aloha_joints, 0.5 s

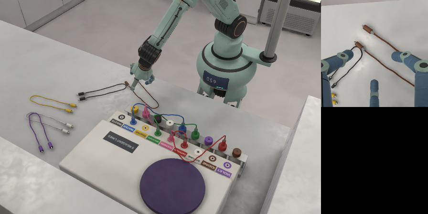R joints 19 30 101 -32 50 -62, 424 -269 75, -17 -40 -90, 38 82 -44, 78, tips 0 -53 146, 39 22 147, -38 21 147. Torso joints 298. Base. Camera 1360 392 1027, -62 -35 -70, -50 86 1
[0.339, 0.524, 1.762, -0.558, 0.869, -1.087, 0.55, 0.000, -0.053, 0.146, 0.039, 0.022, 0.147, -0.038, 0.021, 0.147, 0.298, 0.000, 0.000, 0.000]

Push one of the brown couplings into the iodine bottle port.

[0.314, 0.537, 1.920, -0.982, 0.932, -0.692, 0.26, 0.000, -0.032, 0.147, 0.019, 0.011, 0.147, -0.017, 0.010, 0.147, 0.298, 0.000, 0.000, 0.000]
